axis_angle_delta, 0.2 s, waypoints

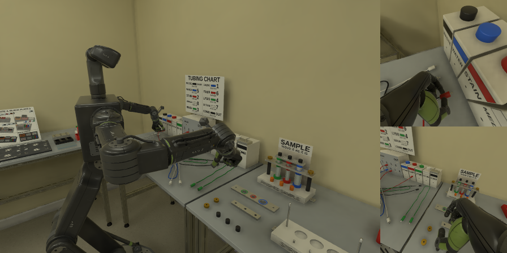R 424 -379 1070, -11 43 -90, 97 26 0, 17, tips 17 25 106, 17 69 108, 7 44 74, -10 41 66, -21 39 60. L 487 636 901, 52 -25 -82, 24 -87 42, 2, tips 18 -34 106, 18 -57 108, 7 -45 63, -10 -42 56, -22 -42 51. Base. Camera 26 -1007 1445, 38 88 -28, 92 -40 -1

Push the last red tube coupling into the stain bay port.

right position: 0.0 -0.1 0.0; rotation: 0.99 -0.11 0.04 0.1; gripper: 1.7; thumb: 0.0 0.0 0.1; index: 0.0 0.1 -0.1; middle: 0.0 0.0 -0.1; ring: 0.0 0.0 -0.1; little: 0.0 0.0 0.0
left position: 0.0 -0.1 0.0; gripper: 0.1; thumb: 0.2 -1.6 -0.9; index: 0.4 1.6 -1.0; middle: 0.0 0.1 0.1; ring: 0.0 0.0 0.0; little: 0.0 0.0 0.0
base: 0.0 0.0 0.0
